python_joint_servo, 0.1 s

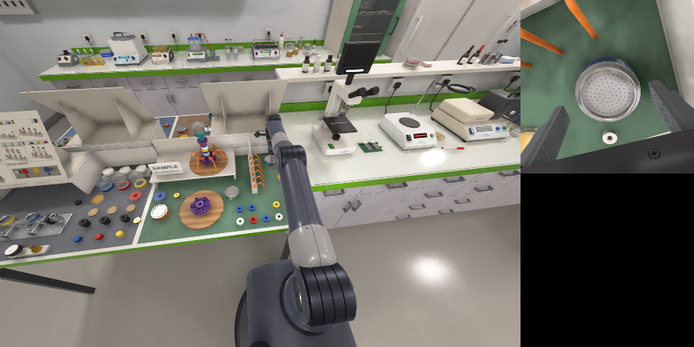R joints 0 86 10 0 84 -86, 754 3 51, 0 0 -100, 100 -7 0, 86. Torso joints 528. Base. Head -6 49. Camera 20 145 751, 65 -7 -76, -11 -99 0
arm.servo_j([-0.002, 1.496, 0.181, 0.004, 1.463, -1.502])
arm.gripper.move(0.086)
torso.move(0.528)
base.move(0.000, 0.000, 0.000)
head.move(-0.106, 0.855)

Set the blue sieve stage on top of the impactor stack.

arm.servo_j([-0.003, 1.528, 0.162, 0.004, 1.448, -1.501])
